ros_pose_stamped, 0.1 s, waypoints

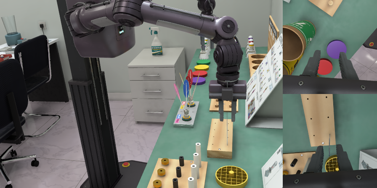R 620 -284 136, 0 -2 -100, 99 14 0, 24. L 425 307 206, 0 0 -100, -81 -59 0, 36. Camera 771 -1191 618, -41 83 -38, 91 40 -11
right_pose: {position: {x: 0.6205, y: -0.2845, z: 0.1364}, orientation: {x: 0.656, y: 0.755, z: -0.008, w: 0.007}}
right_gripper: {position: 0.0245}
left_pose: {position: {x: 0.4252, y: 0.3074, z: 0.2060}, orientation: {x: -0.891, y: 0.454, z: -0.002, w: 0.000}}
left_gripper: {position: 0.0359}

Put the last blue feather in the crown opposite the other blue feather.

right_pose: {position: {x: 0.6196, y: -0.2846, z: 0.1036}, orientation: {x: 0.657, y: 0.754, z: -0.011, w: 0.006}}
left_pose: {position: {x: 0.4249, y: 0.3081, z: 0.2058}, orientation: {x: -0.891, y: 0.454, z: -0.002, w: 0.000}}
